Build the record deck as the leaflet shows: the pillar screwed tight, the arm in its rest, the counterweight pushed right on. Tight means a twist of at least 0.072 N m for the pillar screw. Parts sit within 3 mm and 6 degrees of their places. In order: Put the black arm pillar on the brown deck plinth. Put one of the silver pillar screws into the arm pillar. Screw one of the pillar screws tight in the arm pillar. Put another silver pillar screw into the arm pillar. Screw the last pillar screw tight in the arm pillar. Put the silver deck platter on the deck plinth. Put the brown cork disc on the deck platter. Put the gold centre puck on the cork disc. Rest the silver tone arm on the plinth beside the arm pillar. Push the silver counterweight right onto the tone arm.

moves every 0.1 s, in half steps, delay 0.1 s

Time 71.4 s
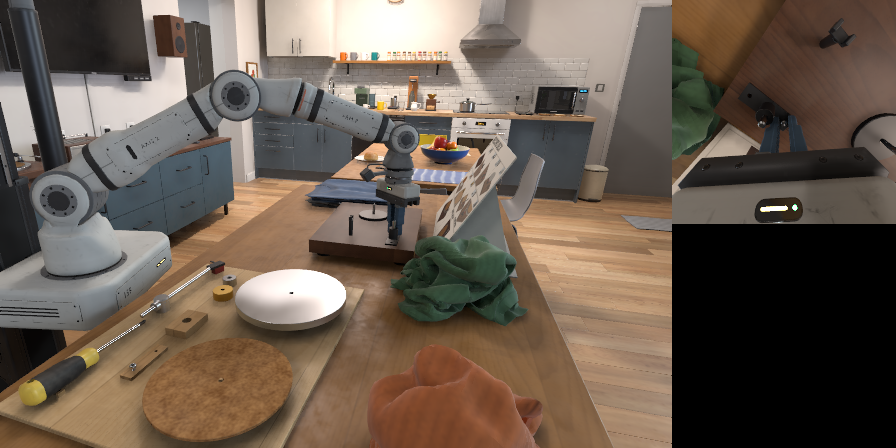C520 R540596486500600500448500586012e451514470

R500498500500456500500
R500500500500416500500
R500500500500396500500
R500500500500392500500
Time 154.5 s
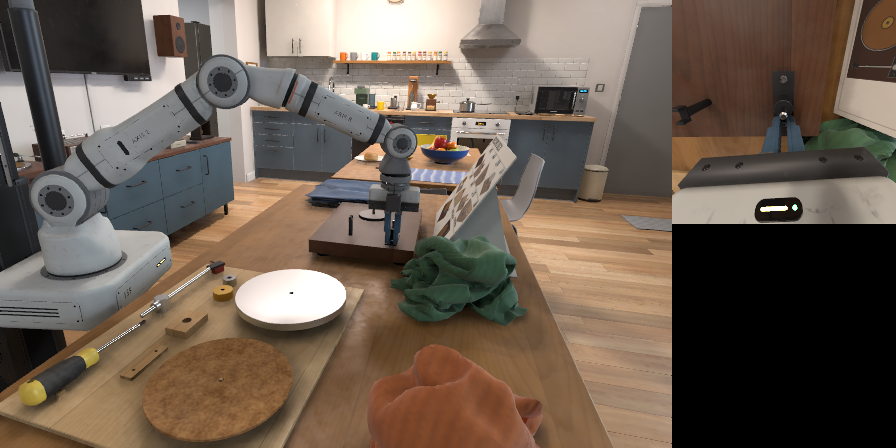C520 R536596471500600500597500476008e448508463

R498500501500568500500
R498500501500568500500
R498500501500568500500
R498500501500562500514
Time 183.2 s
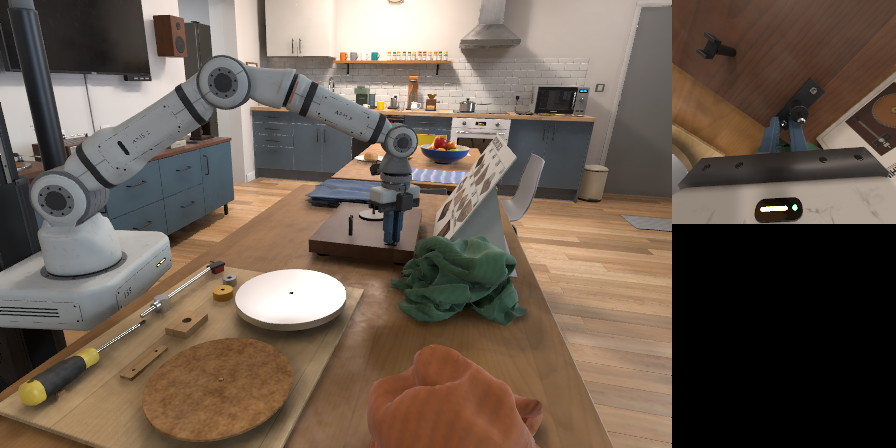C520 R537595472500600500586500551013e448508463

hold
hold
R501500502502508499500
R501500502502544499497
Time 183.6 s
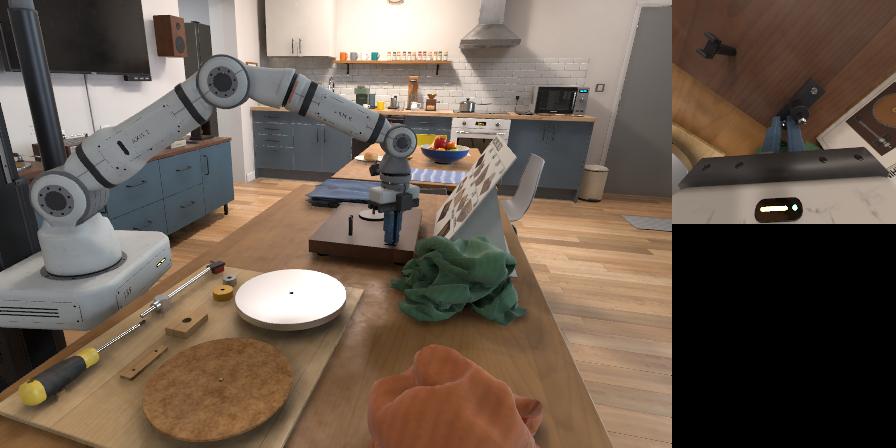C520 R536595471500600499586500551008e448508463

R501500502500584500500
R501500502500604500500
R501500502500610500500
R501500502502612499500
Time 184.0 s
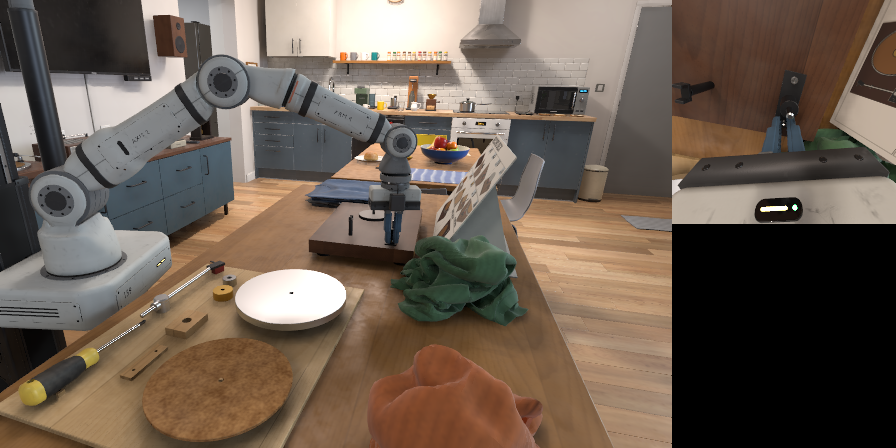C520 R536595471500600500600500495008e448508463

R501500502502610499500
R501500502502610499500
R501500502500604500505
R501500502500568500500
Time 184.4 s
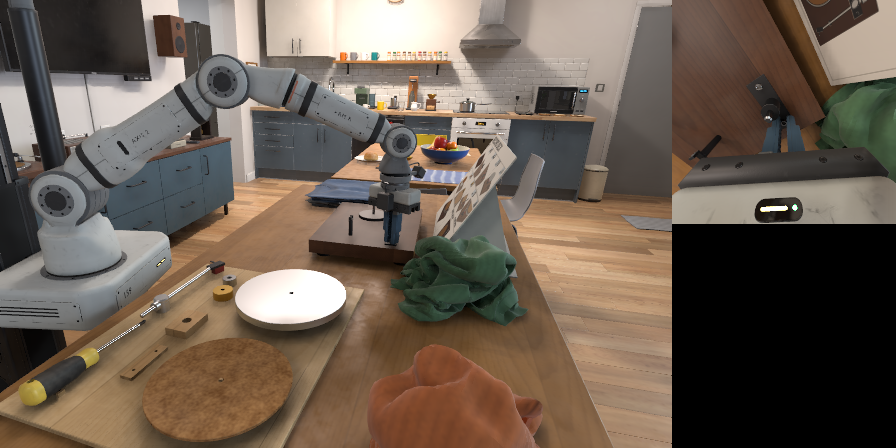C520 R536595471500600500568500426008e448508463

R500500500500528500500
hold
hold
hold
R500498500500456500500
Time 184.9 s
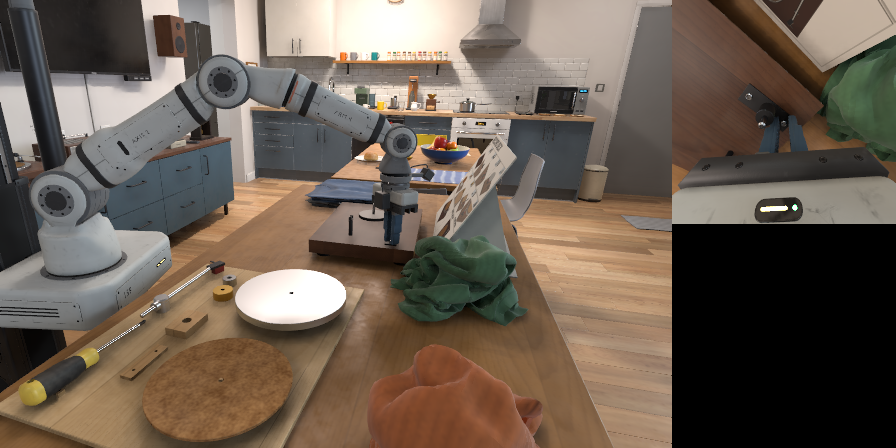C520 R537595471500600500551500414013e448508463

R500498500500412500500
R500500500500392500500
R500500500500392500500
R498500501500392500500
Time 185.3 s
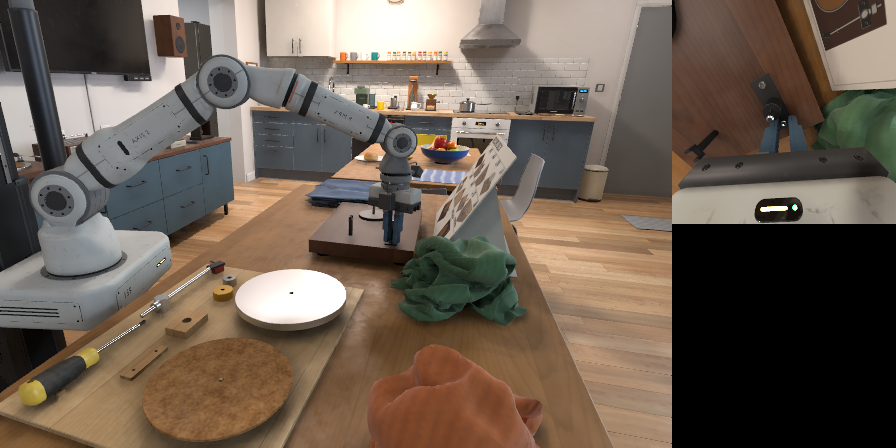C520 R537595471500600500586500448013e448508463

R498500501500390500500
R500498500500390500500
R500498500500398500500
R500500500500434500500
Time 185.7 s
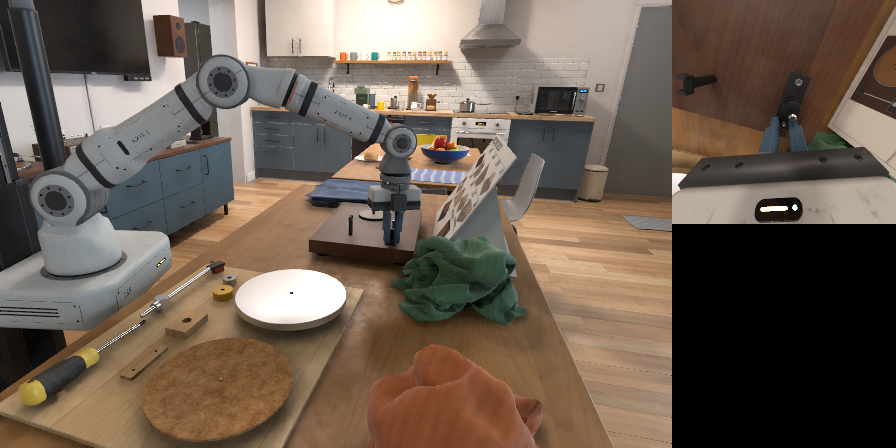C520 R536595472500600500597500524013e448508463

hold
hold
R499498498500500500494
hold
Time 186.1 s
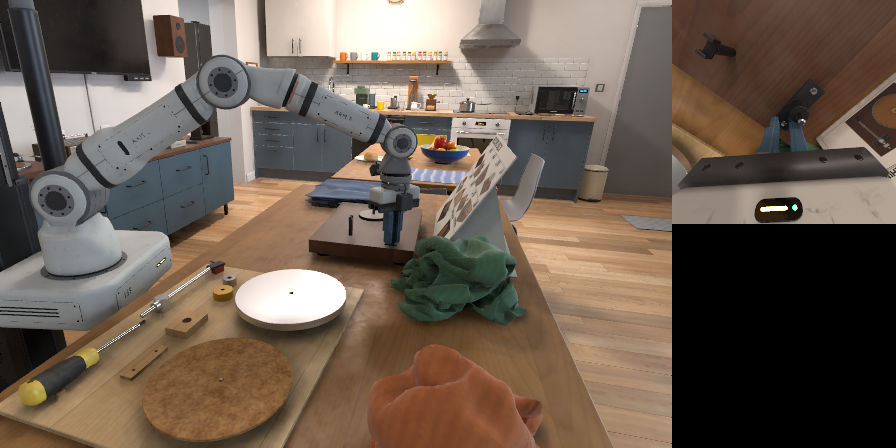C520 R537595472500600500586500551013e448508463

hold
hold
R500500500500508500500
R500500500500544500497
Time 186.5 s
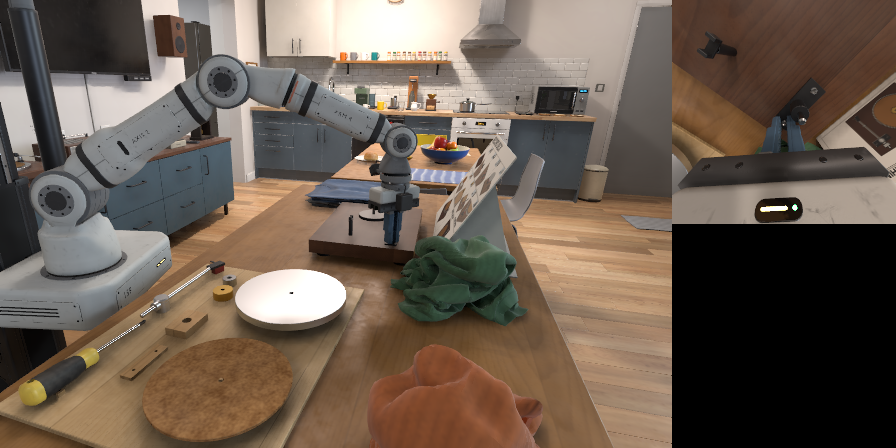C520 R536595472500600500586500551008e448508463

R500500500500584500500
R500500500500604500500
R500500500500608500500
R500500500500610500500
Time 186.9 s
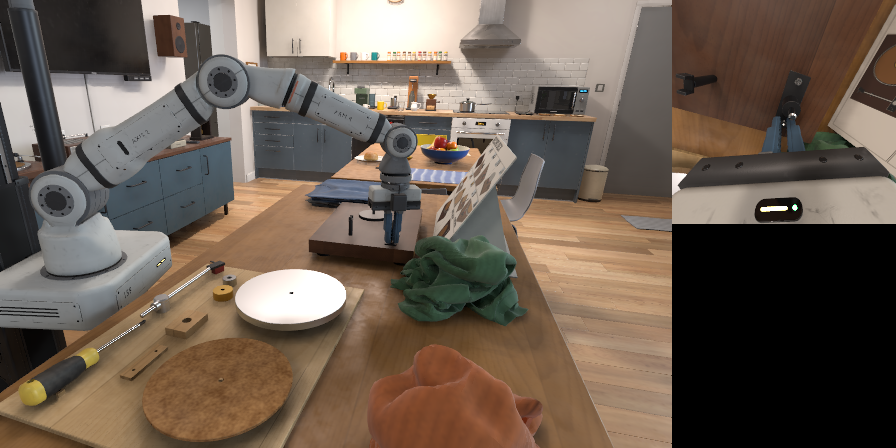C520 R536595471500600500600500504008e448508463

R500500500500610500500
R500500500500610500500
R500500500500602500505
R500500500500566500500
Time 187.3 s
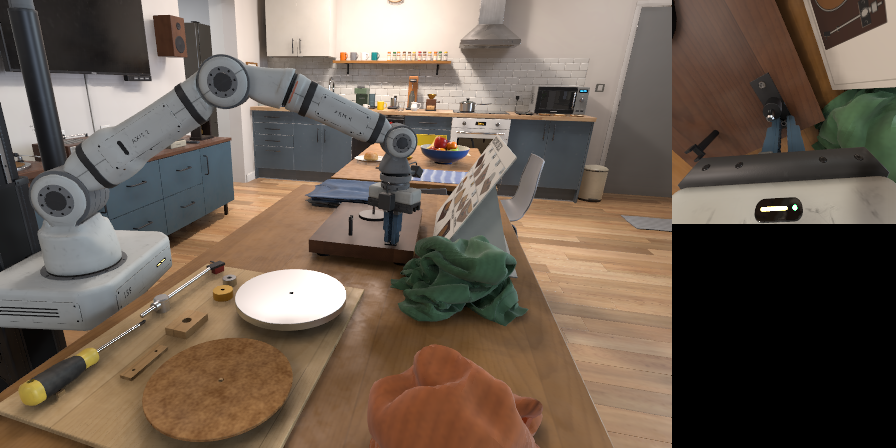C520 R536595471500600500567500426008e448508463

hold
hold
hold
hold
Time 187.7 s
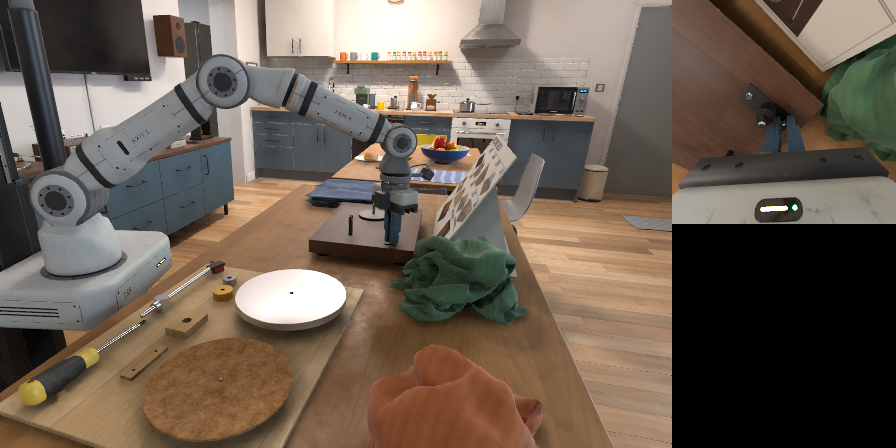C520 R536595471500600500551500414008e448508463

R500500500500492500500
R500500500500456500500
R500500500500418500500
R500498500500396500500
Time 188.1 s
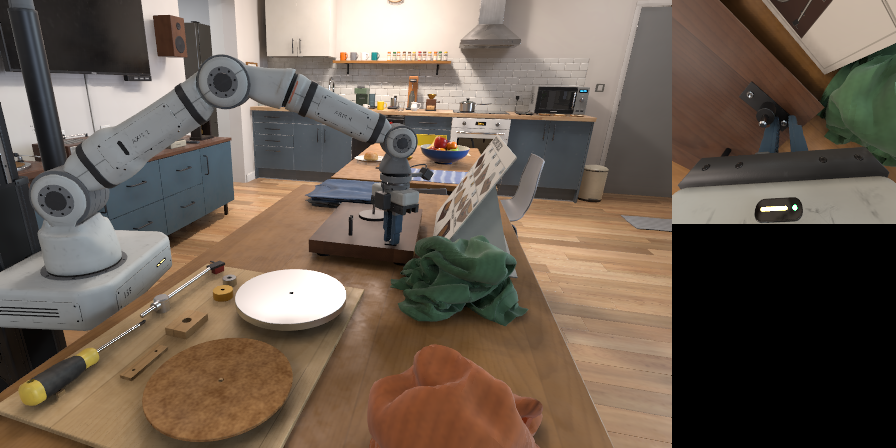C520 R537595471500600500561500421013e448508463

R500498500500392500500
R500498500500390500500
R500500500500390500500
R500500500500390500500
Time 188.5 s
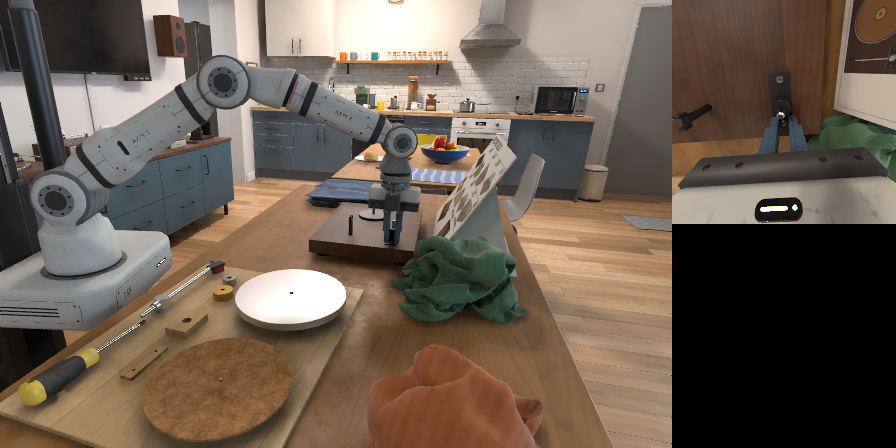C520 R537595471500600500599500485013e448508463

R498500501500398500500
R498500501500434500500
hold
hold
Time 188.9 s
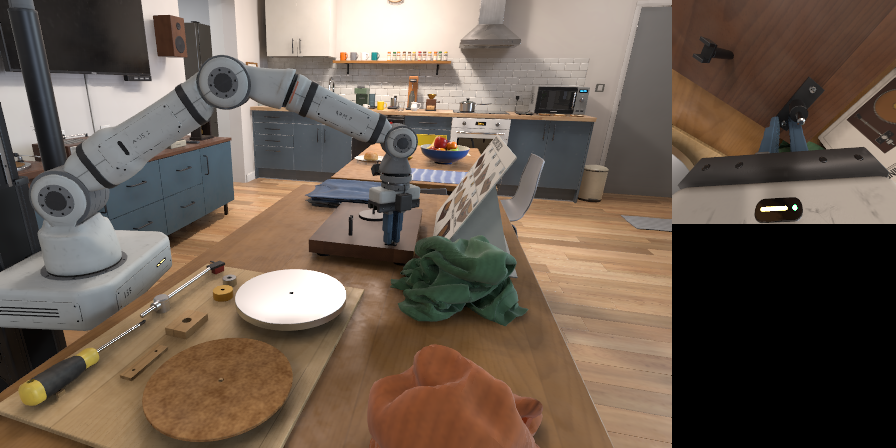C520 R536595472500600500586500551013e448508463

R500498500502500499494
hold
hold
hold
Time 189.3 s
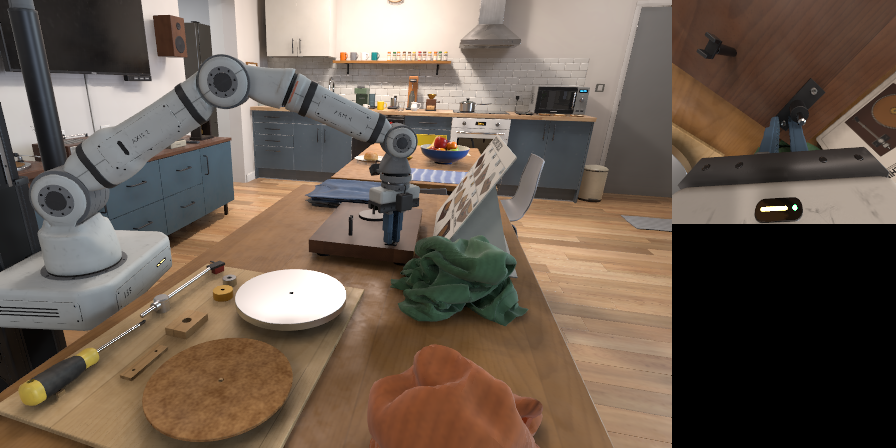C520 R536595472500600501586500551013e448508463

R500500500500500500497
hold
R500500500499508498500
R500500500500544500500
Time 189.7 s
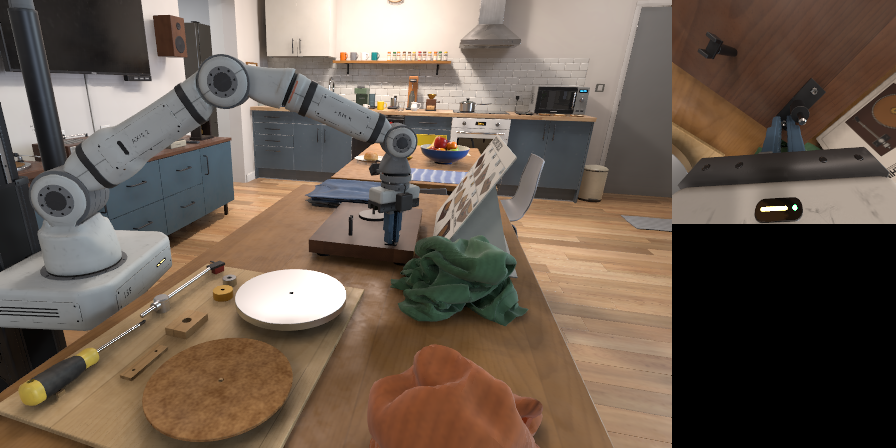C520 R536595472500600500586500551008e448508463

R500500500500584500500
R500500500500604500500
R500500500500608500500
R500500500500610500500
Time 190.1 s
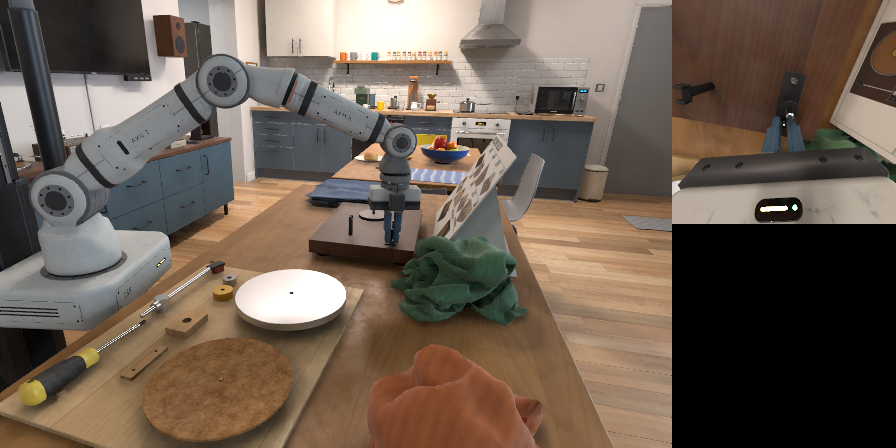C520 R536595472500600500599500485008e448508463

R500500500500610500500
R500500500500610500500
R500500500500602500505
R500500500500566500500
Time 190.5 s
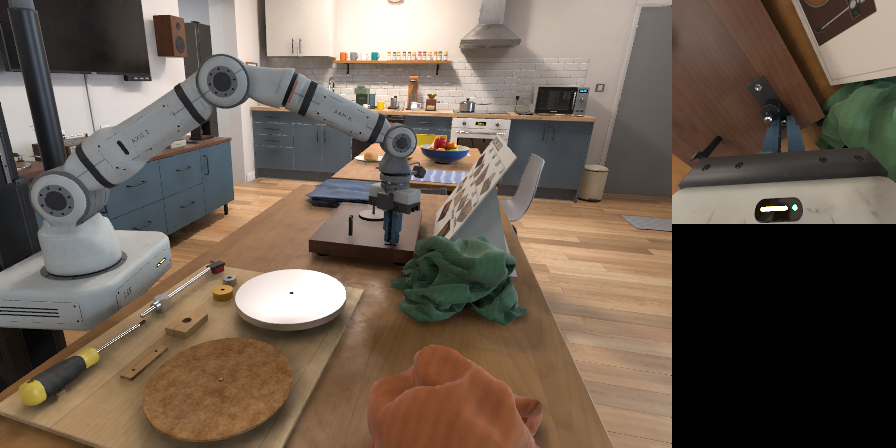C520 R537595471500600500567500426008e448508463

hold
hold
R500500500500492500500
R500500500500456500500
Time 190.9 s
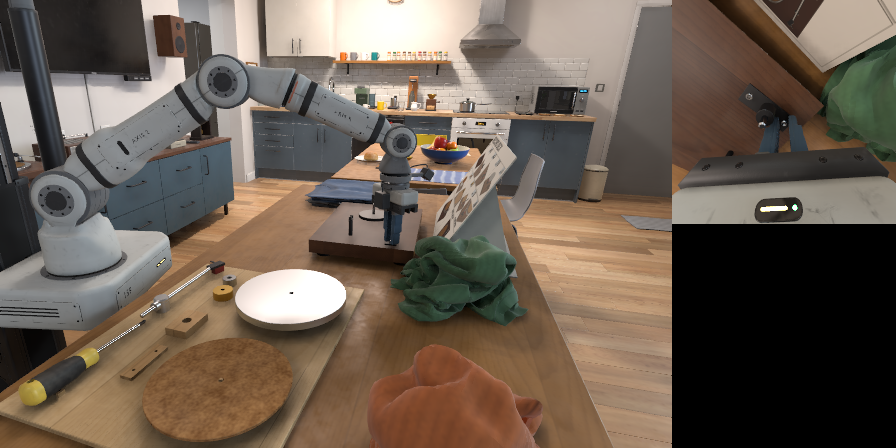C520 R537595471500600500551500414013e448508463

R500500500500416500500
R498498501500396500500
R499498498500392500500
R500500500500390500500
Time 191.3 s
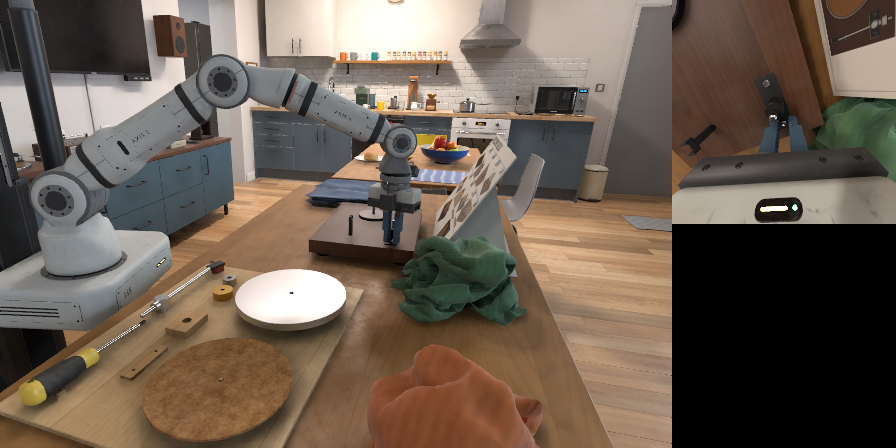C520 R537595472500600500590500457013e448508463

R500500500500390500500
R500500500500392500500
R499498498500398500500
R499498498500434500500
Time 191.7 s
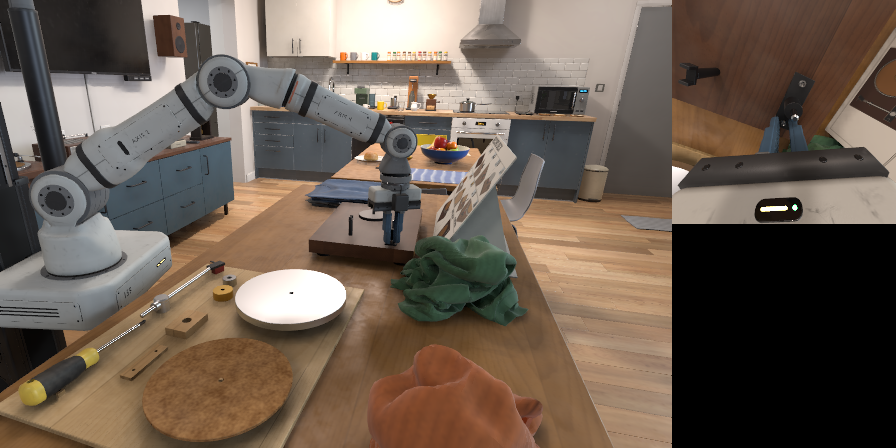C520 R537595472500600500594500533013e448508463

R500498500500474500500
hold
R500500500500500500493
hold
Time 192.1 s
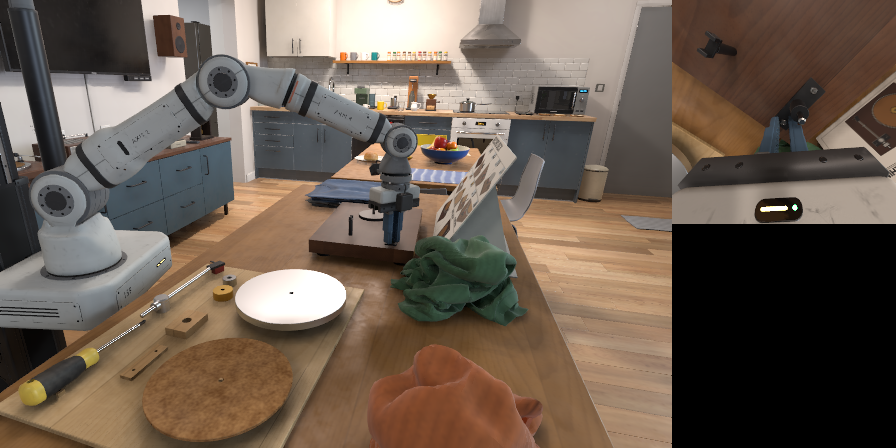C520 R537595471500600500586500551013e448508463

hold
hold
R500500500500508500500
R500500500500544500497
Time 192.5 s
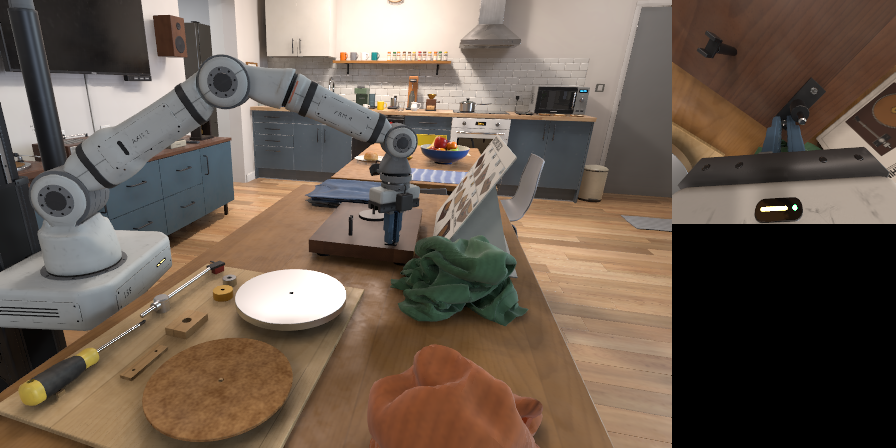C520 R536595471500600500586500551008e448508463

R501500502500584500500
R501500502500604500500
R501500502500608500500
R501500502500610500500
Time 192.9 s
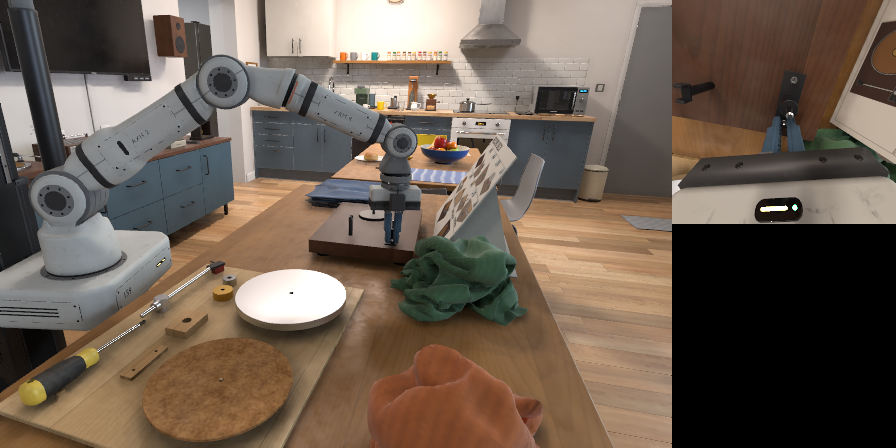C520 R536595471500600500600500495008e448508463

R501500502500610500500
R501500502500610500500
R501500502499602498505
R501500502499566498500
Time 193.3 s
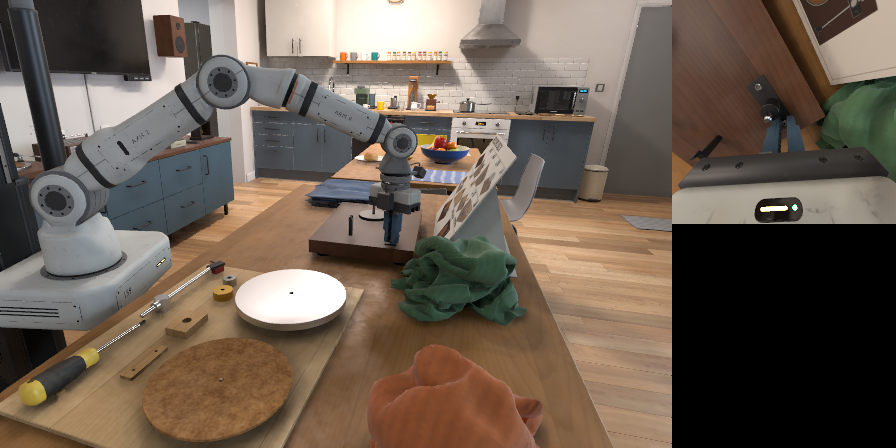C520 R536595471500600500567500426008e448508463

hold
hold
hold
hold
R500498500500456500500
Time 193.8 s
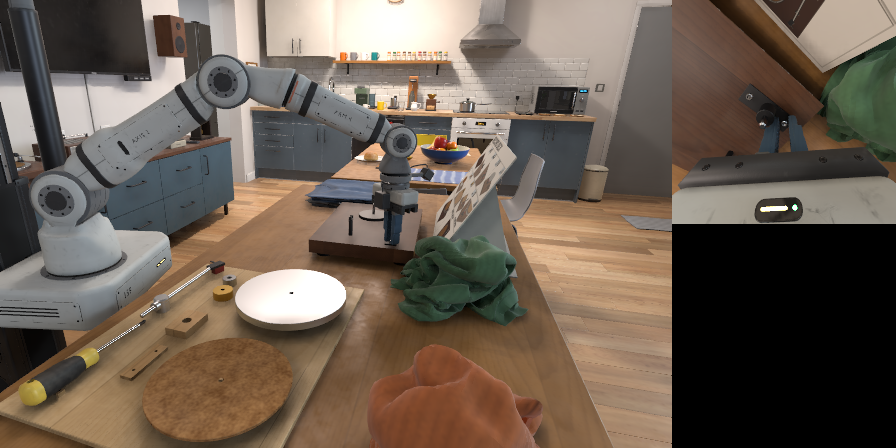C520 R537595472500600499551499414013e448508463

R500498500500414500500
R499500498500394500500
R499500498500392500500
R500500500500390500500
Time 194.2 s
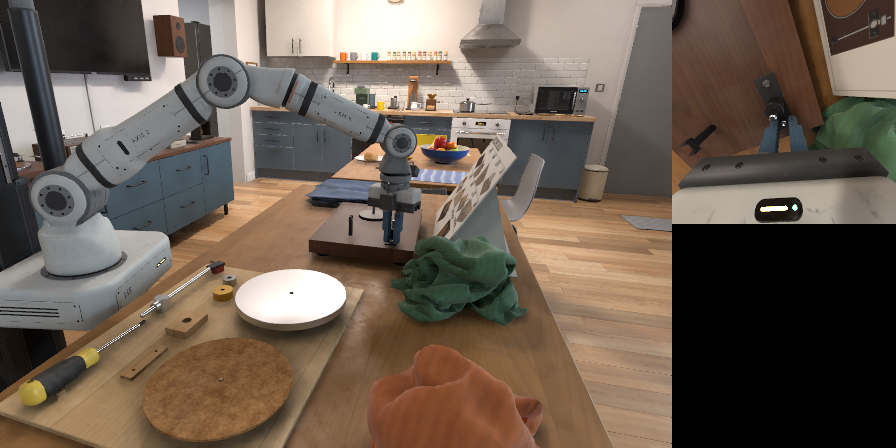C520 R537595471500600500590500457013e448508463

R500498500500390500500
R498500501500390500500
R498500501500398500500
R500500500500434500500
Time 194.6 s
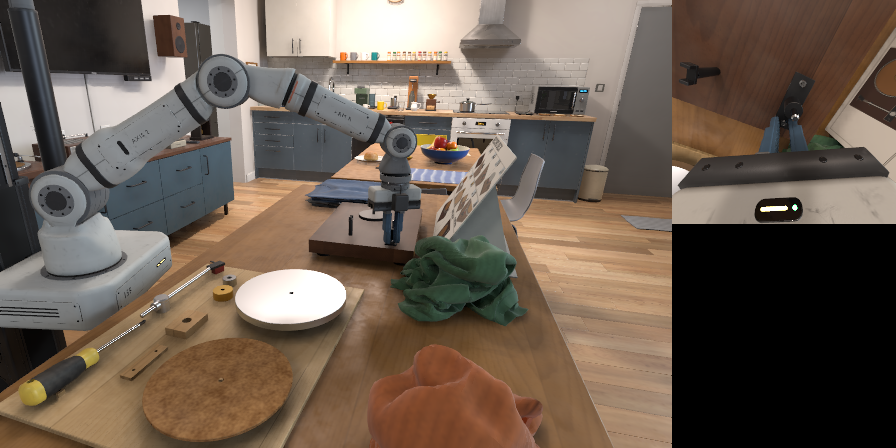C520 R536595472500600500594500533013e448508463

hold
hold
R498498501500500500494
hold
R500500500
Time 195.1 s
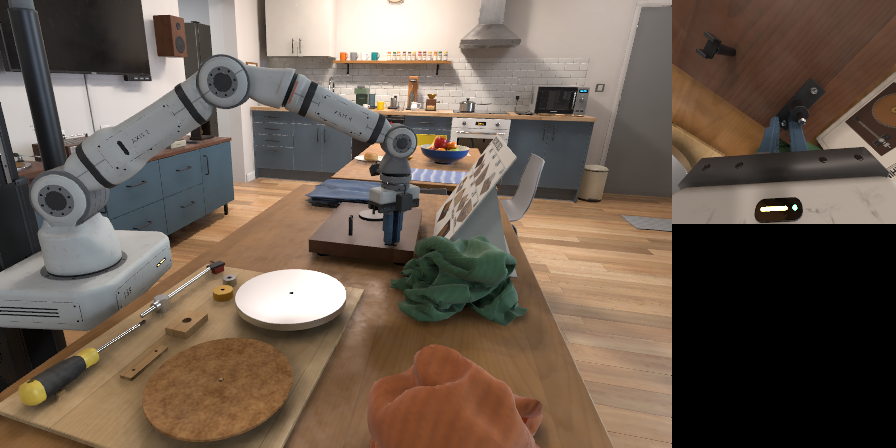C520 R536595472500600500586500551013e448508463

hold
hold
hold
R500500500500508500497
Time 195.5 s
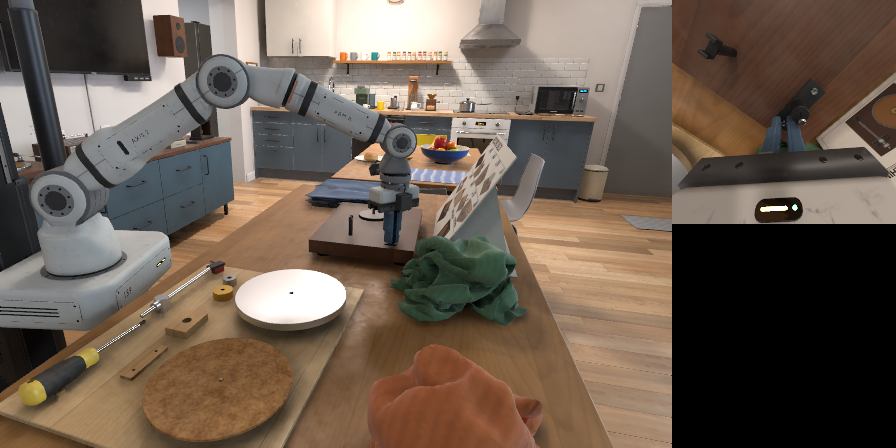C520 R536595472500600500586500551008e448508463

R500500500500544500500
R500500500500584500500
R502500499500604500500
R502500499500608500500
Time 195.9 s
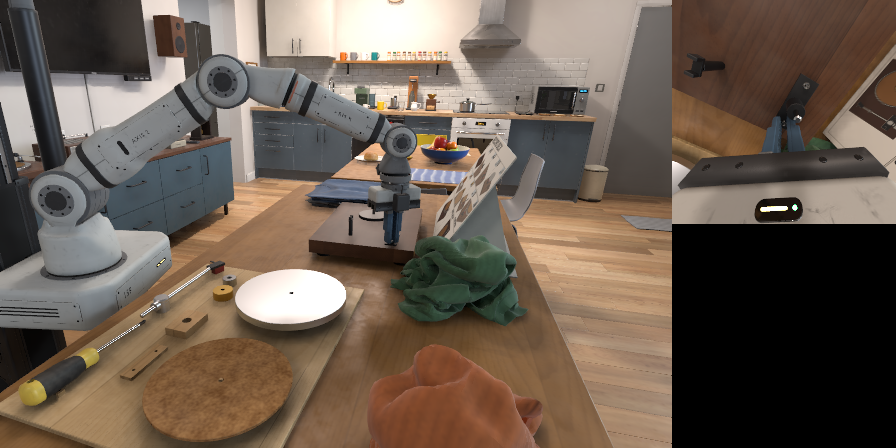C520 R536595472500600500599500514008e448508463

R502500499500610500500
R500500500500610500500
R500500500500610500500
R500500500500602500505
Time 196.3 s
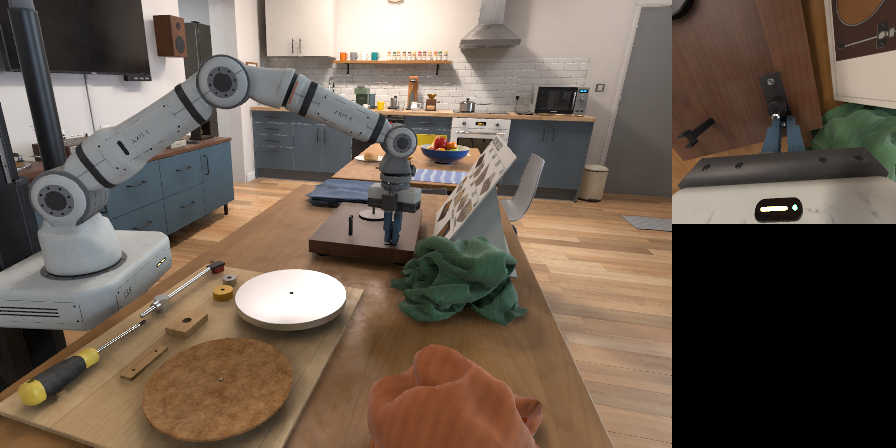C520 R537595472500600500585500448008e448508463

R500500500500564500500
R500500500500526500500
hold
R500498500500492500500
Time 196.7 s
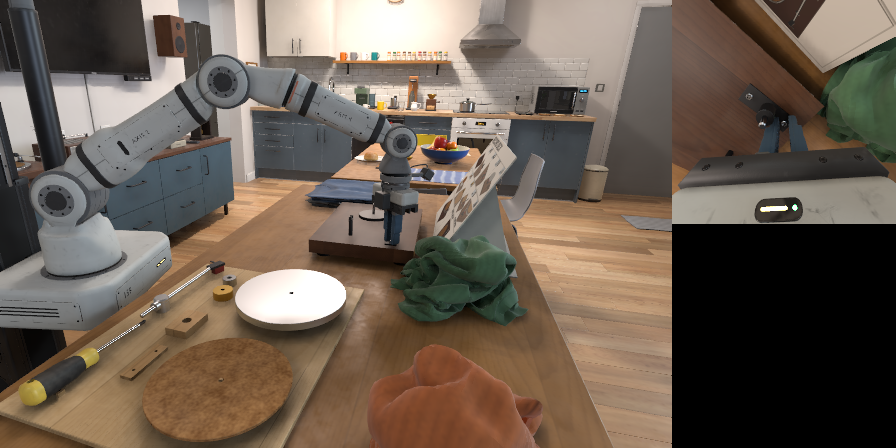C520 R537595472500600500551500414013e448508463

R500498500500454500500
R500500500500416500500
R500500500500396500500
R500500500500392500500
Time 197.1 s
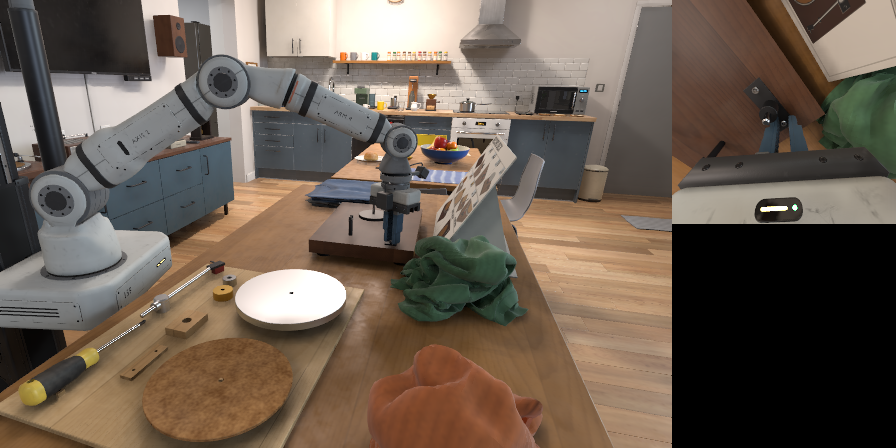C520 R537595472500600500574500433013e448508463

R498498501500390500500
R498500501500390500500
R500498500499392498500
R499500498499398498500
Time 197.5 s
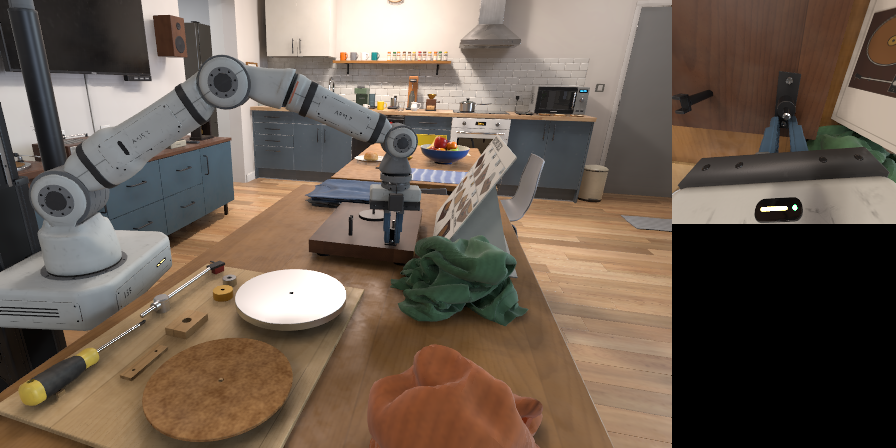C520 R537595472500600500600500505013e448508463

R499498498500434500500
R500500500500474500500
R500500500
R498500501500500500494
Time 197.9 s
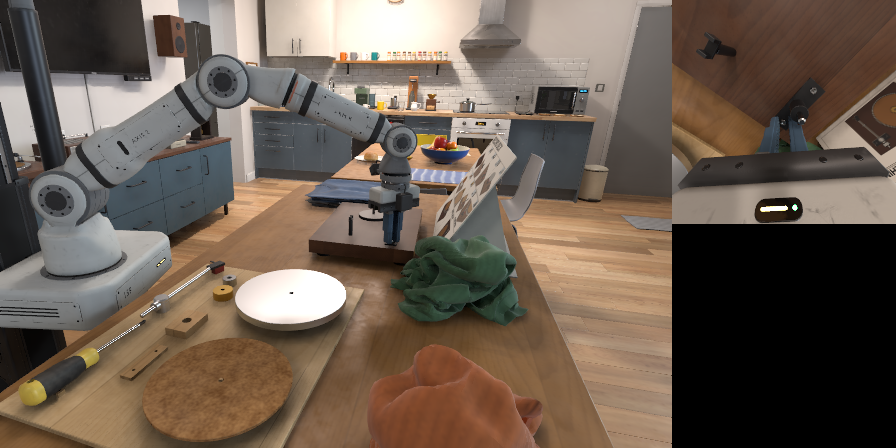C520 R537595472500600500586500551013e448508463

hold
hold
hold
R500500500500508500500
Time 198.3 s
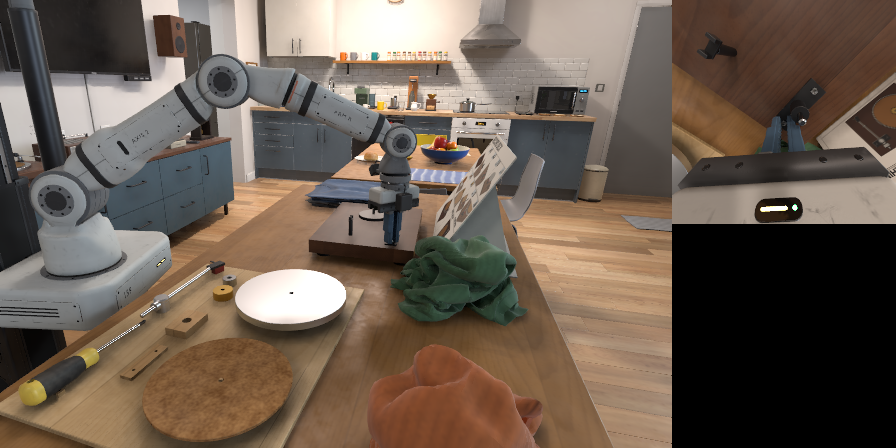C520 R536595472500600500586500551008e448508463

R500500500500544500500
R500500500500584500497
R500500500500604500500
R500500500500608500500
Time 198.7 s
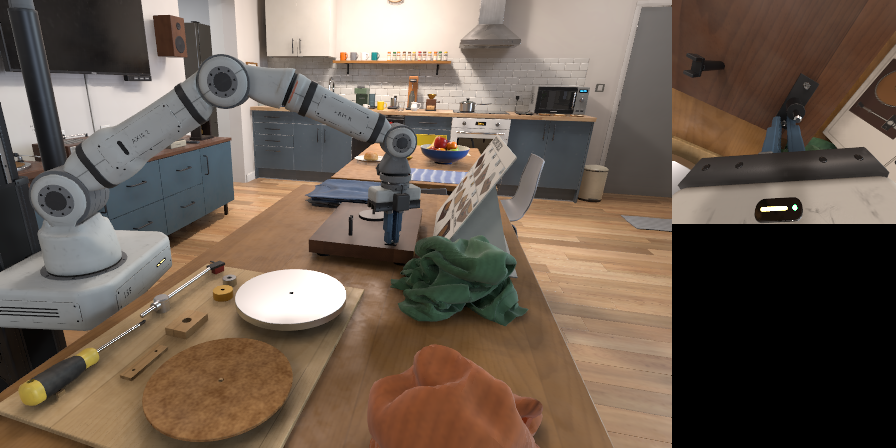C520 R536595472500600500597500523008e448508463

R500500500500610500500
R500500500500610500500
R500498500500610500500
R500498500500602500505
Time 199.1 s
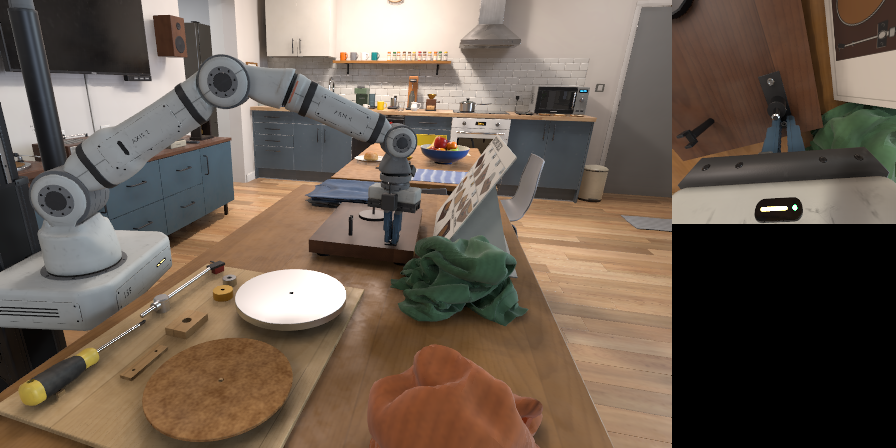C520 R537595472500600500585500448008e448508463

R500498500500566500500
hold
hold
R500500500500492500500
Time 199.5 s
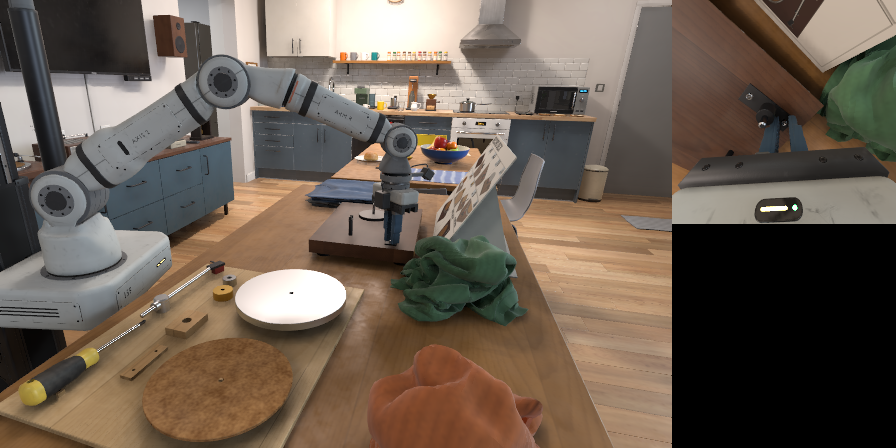C520 R537595471500600500551500414013e448508463

R500500500500456500500
R500500500500416500500
R500500500500396500500
R500500500500392500500
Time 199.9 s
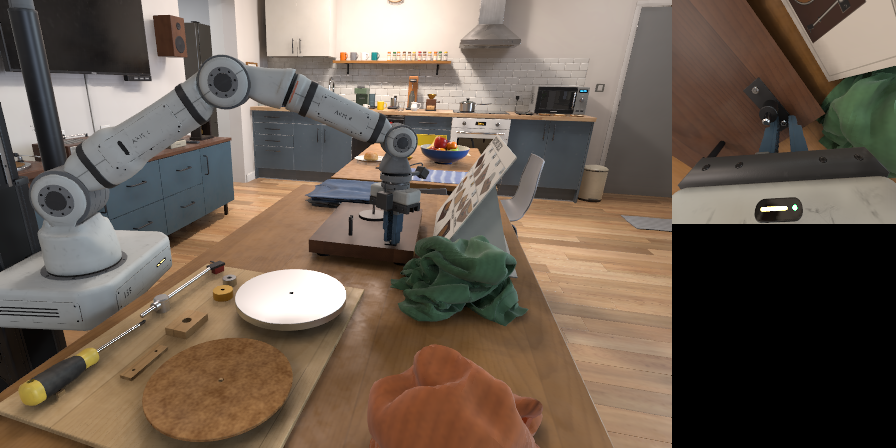C520 R537595472500600500580500440013e448508463

R500500500500390500500
R500500500500390500500
R500500500500390500500
R500498500500398500500
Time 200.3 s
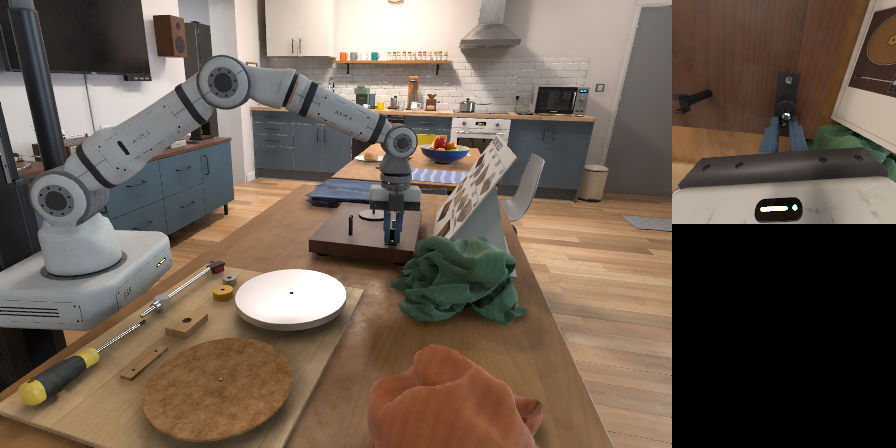C520 R537595472500600500600500505013e448508463

R497498500500436500500
R497500500500474500500
R500500500
R500500500500500500494
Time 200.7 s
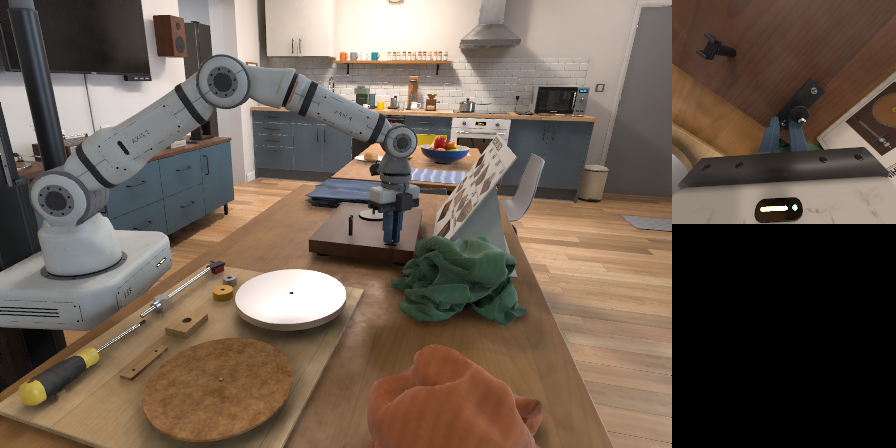C520 R536595472500600500586500552013e448508463

hold
hold
hold
R500498500500508500500
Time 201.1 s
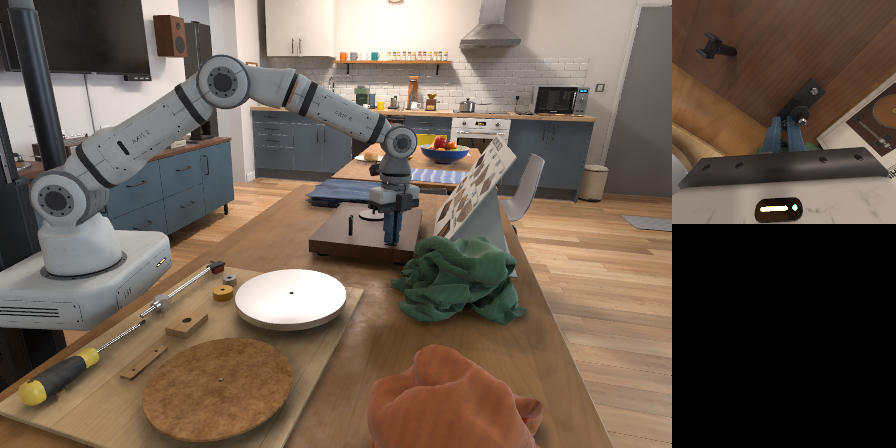C520 R536596472500600500586500551008e448508463

R500498500500544500497
R500498500500584500500
R500498500500604500500
R500498500500608500500
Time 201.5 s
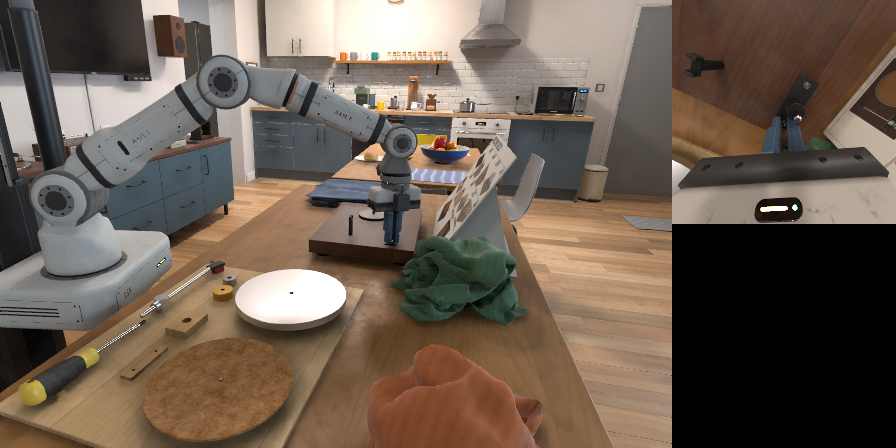C520 R536596472500600500597500523008e448508463

R500498500499610498500
R500498500499610498500
R500498500500610500500
R500498500502602499505
